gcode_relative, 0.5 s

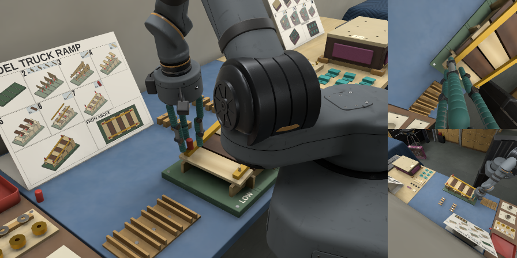R 397 -214 80, -7 -18 -98, -37 -91 20, 34. Base. Camera 123 535 572, 29 -82 -50, -94 -33 0

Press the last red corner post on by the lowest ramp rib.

G91 G1 X48.4 Y37.5 Z23.7 A1.8 B-0.2 C0.0 S34.3
